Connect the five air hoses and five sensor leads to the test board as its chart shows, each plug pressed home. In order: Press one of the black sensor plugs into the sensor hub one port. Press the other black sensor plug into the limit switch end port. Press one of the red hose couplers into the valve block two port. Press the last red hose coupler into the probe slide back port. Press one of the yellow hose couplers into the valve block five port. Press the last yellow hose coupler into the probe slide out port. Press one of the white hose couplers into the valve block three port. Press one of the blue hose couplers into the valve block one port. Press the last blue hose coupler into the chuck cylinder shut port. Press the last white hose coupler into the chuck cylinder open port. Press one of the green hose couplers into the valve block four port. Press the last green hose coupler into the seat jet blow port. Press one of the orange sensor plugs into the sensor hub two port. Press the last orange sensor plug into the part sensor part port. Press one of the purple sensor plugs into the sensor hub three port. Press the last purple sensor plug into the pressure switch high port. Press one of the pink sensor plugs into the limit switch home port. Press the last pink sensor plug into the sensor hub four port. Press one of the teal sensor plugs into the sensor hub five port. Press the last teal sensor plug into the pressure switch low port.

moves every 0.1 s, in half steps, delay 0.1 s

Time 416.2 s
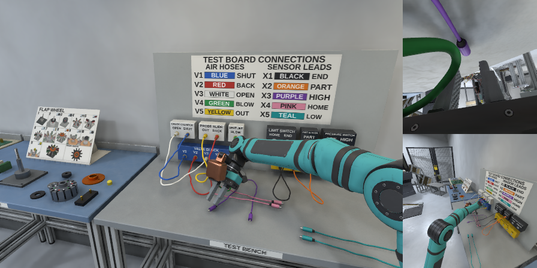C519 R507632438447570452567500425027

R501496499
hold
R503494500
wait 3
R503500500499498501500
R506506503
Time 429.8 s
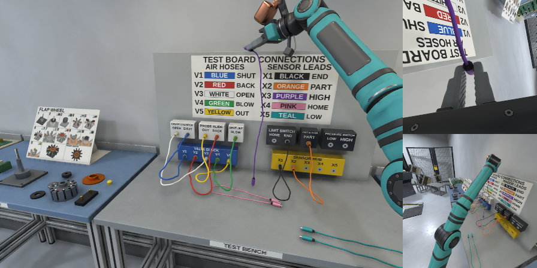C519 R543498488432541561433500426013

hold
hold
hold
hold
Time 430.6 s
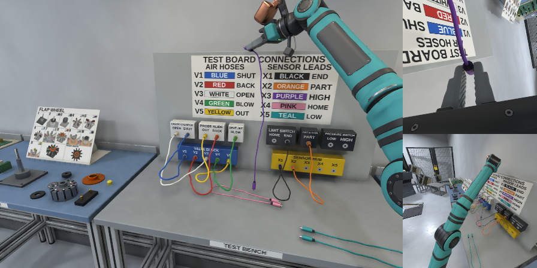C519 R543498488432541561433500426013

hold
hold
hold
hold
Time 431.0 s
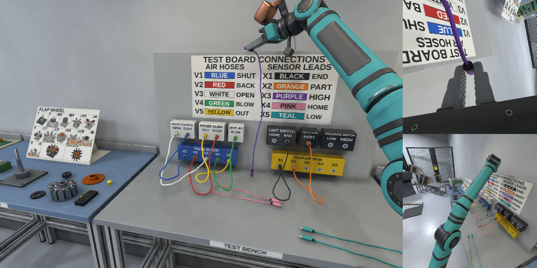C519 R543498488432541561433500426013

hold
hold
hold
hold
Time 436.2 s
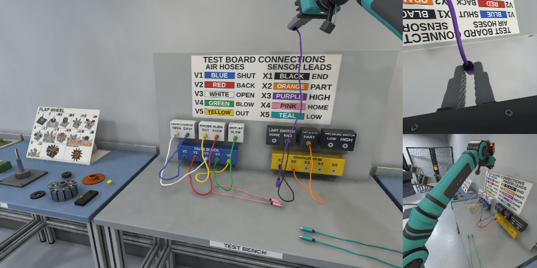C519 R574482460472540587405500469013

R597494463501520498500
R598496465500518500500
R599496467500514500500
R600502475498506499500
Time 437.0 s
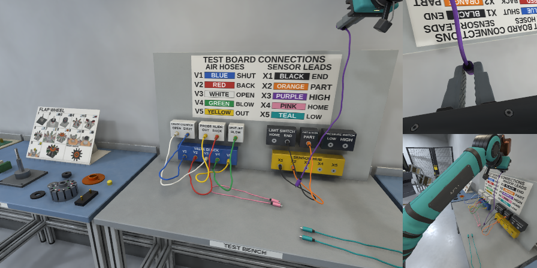C519 R609485450483542589402500481013

R579556481495490497500
R571562482494488498500
R565570486492488498500
R554576488492490500500
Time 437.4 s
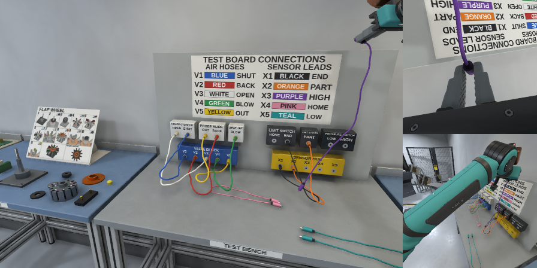C519 R622495447477545586403501474013

R546580490490492499500
R537586492490494499500
R532592495489494500500
R527592497491496501500
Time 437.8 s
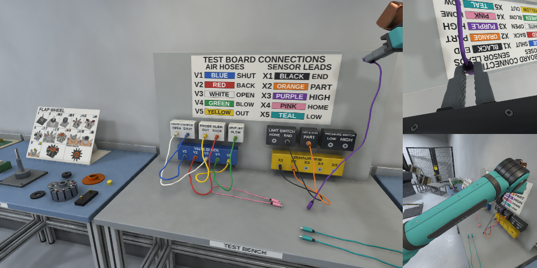C519 R631513446473550582405500468013

R521590502491496501500
R519592507491498501500
R516594509489498500500
R513596510491498501500
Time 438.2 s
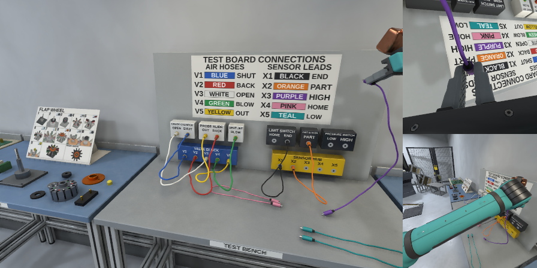C519 R635527447471554579406497467013

R511594511491498501500
R509596515491498501500
R508592516491498501500
R506580516491498501500
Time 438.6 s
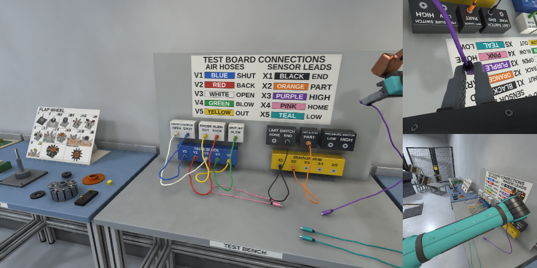C519 R637545450469558576406495466013

R503560512
R502534505
hold
hold
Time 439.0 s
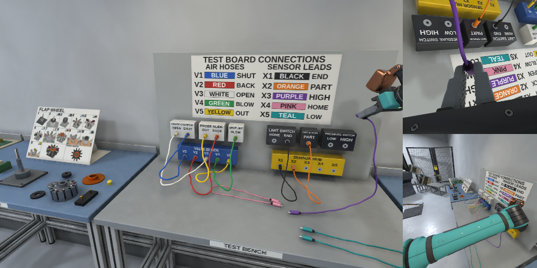C519 R637555452469560574406494465013

hold
hold
hold
hold
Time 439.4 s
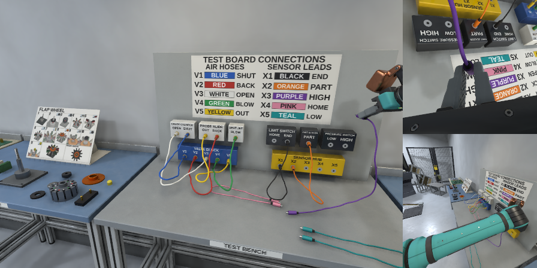C519 R637555452469560574406494465013

R498498499
R496498498
hold
hold
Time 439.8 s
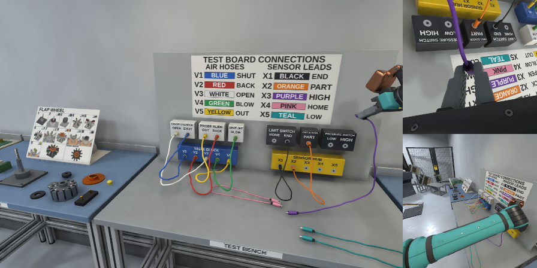C519 R637556452469560574406494465013

hold
hold
hold
hold
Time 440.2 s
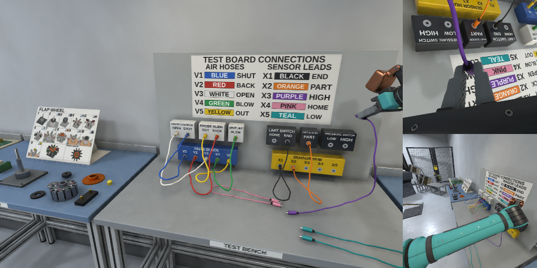C519 R637555452469560574406494465013

hold
hold
hold
hold
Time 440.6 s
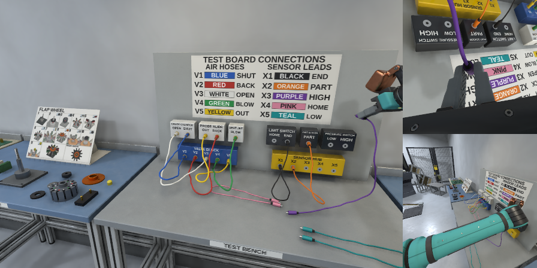C519 R637555452469560574406494465013

hold
hold
hold
R500498500
R501512503497500501500
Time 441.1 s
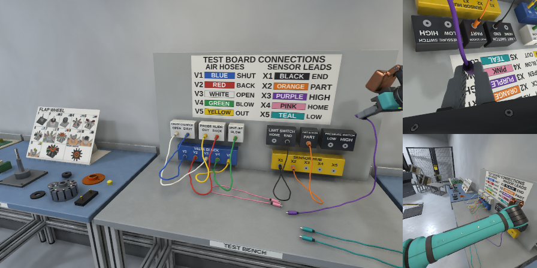C519 R637555452469560574406494465013

R501528507495500502500
R499554513492502503500
R499572517490504504500
R497590518488504508500
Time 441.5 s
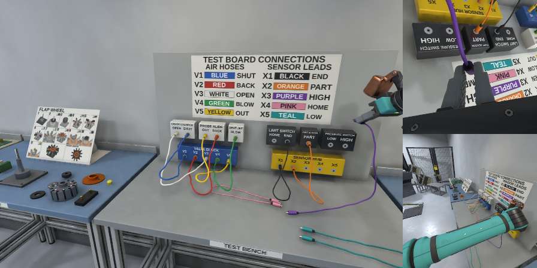C519 R637564455468563571406491467013

R497600518487506510500
R494606521487508512500
R491604522488510515500
R491602524487512517500
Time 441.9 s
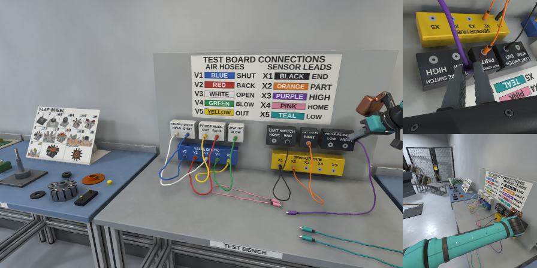C519 R636582459467566568406481472013

R490604522489514519500
R487604521491518520500
R480602519493520523500
R476598519495522526500
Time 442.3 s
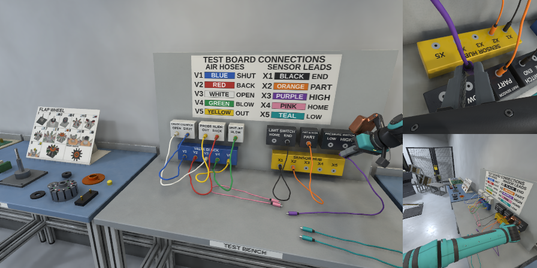C519 R634599463465566567407470481013

R473596519495524530500
R466586516498526532500
R457574516499526532500
R450560517501528530500
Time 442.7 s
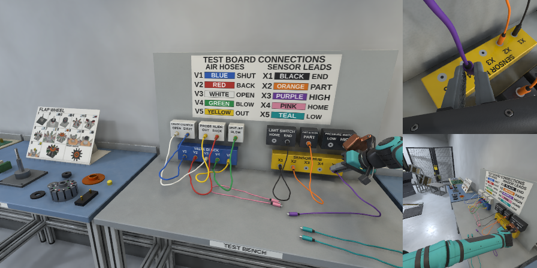C519 R629616466464561571412452496013

R444550522502530528500
R437536536501532522500
R437522551502530516500
R448508556501526510500
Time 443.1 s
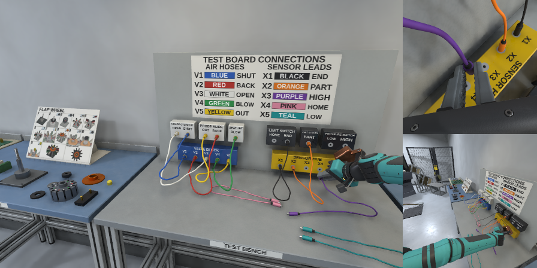C519 R619625471468555577422439512013

R463500549503518506500
R483496533
R496494521502504500500
R503494516
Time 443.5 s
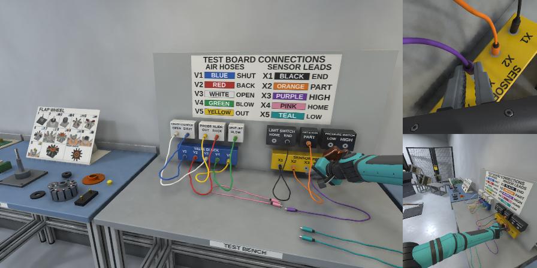C519 R613626480475553581426436519013

R505496513
R502498512
R504498509
R504496507
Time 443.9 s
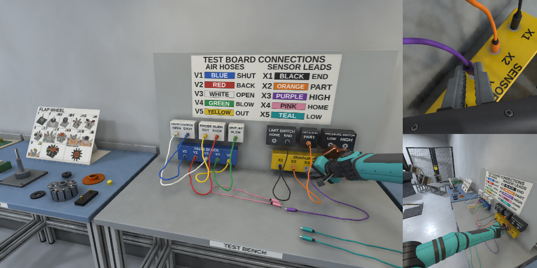C519 R613626483475553581425436519013

R504496507
hold
hold
hold
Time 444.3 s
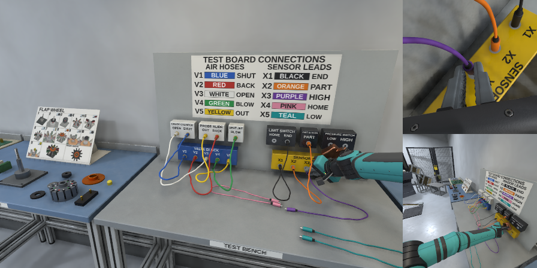C519 R614626484475553581425436519013

hold
R500496500
R500496502
R499496504
R501498506
R501498506
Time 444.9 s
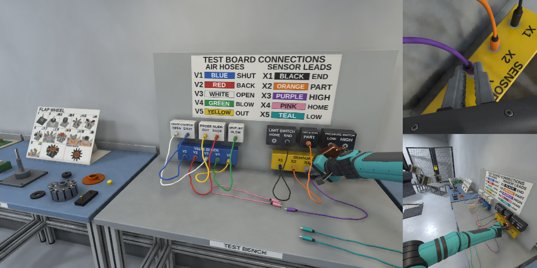C519 R614626485475553581425436519013

R503498505
R502496508
R502496510
R502498510
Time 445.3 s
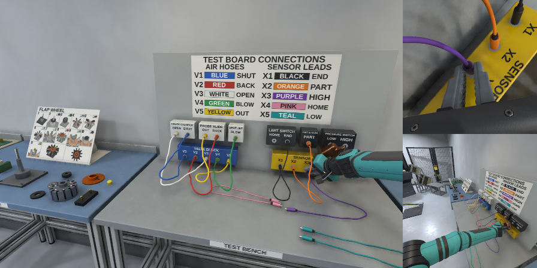C519 R614626486475553581425436519013

R504496507
R502496508
R502496510
R502496510
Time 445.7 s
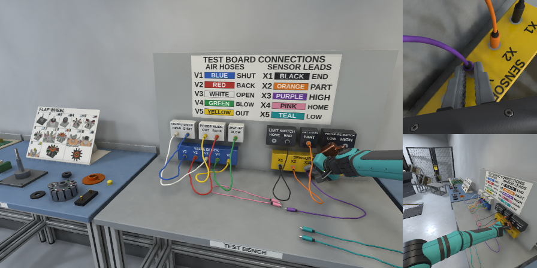C519 R614626488475554581425436519013

hold
R502498510
R502498510
R502496510
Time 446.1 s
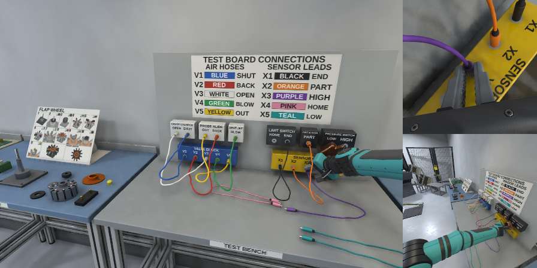C519 R615626489475554581425436519013

R502496508
R502496510
R500498498
hold
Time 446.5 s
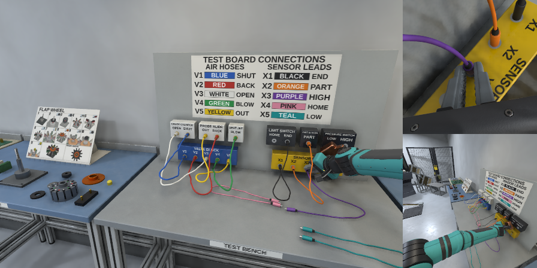C519 R615626489475554580425436519013

hold
hold
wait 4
R501498496
hold
